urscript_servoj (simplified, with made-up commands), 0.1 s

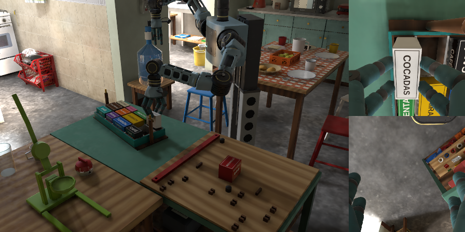R joints -14 129 30 119 -52 82 131, 385 -260 305, 0 0 -100, 0 100 0, 112, tips 19 -66 131, 19 66 131, -19 66 131, -19 -66 131. L joints 41 56 -35 99 -122 103 54, 494 367 114, 8 13 -99, 87 47 13, 27, tips 19 22 130, 19 -22 131, -19 -22 131, -19 22 131. Torso joints 732. Base. Camera 634 1721 779, -15 -88 -45, -98 18 -2
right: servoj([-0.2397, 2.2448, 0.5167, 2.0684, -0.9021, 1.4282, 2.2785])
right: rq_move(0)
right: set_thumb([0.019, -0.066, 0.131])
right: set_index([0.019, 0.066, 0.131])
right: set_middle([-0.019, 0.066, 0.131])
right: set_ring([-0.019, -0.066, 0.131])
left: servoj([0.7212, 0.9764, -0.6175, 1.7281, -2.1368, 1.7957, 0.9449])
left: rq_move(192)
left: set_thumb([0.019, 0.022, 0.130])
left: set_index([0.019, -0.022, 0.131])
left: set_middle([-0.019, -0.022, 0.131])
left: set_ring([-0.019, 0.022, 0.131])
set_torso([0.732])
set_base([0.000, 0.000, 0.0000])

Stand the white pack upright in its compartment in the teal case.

left: servoj([0.7105, 0.9781, -0.6192, 1.7352, -2.1395, 1.7873, 0.9526])
left: rq_move(226)
left: set_thumb([0.019, 0.006, 0.125])
left: set_index([0.019, 0.002, 0.121])
left: set_middle([-0.019, 0.002, 0.121])
left: set_ring([-0.019, -0.002, 0.121])
